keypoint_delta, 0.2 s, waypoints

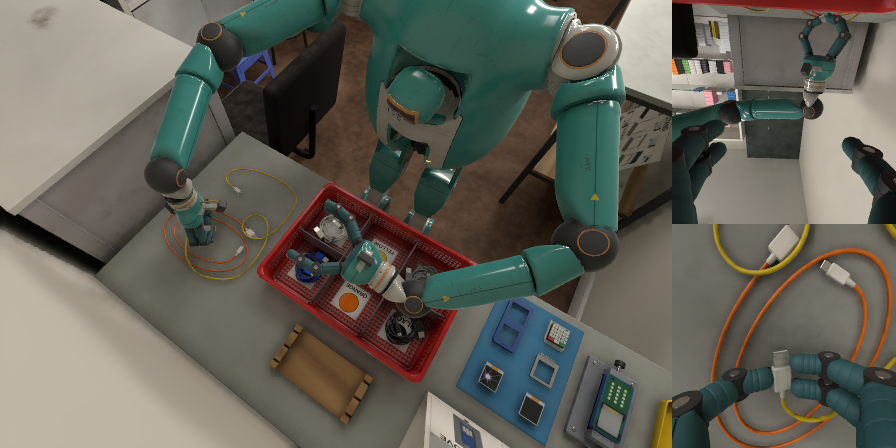R -332 777 373, 1 100 -2, 7 -2 -100, 12, tips 0 -16 129, 12 13 131, -12 13 130. L -52 618 295, -83 -14 55, -55 -1 -83, 109, tips 0 64 146, 12 -63 147, -12 -63 147. Base. Camera 1620, -1 89 45, 100 1 0

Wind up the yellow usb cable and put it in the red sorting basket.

R510420501501500486499500510t500502499i500497499m500497499 L500500500502501503497501496t500500500i500500500m500500500 B501500500
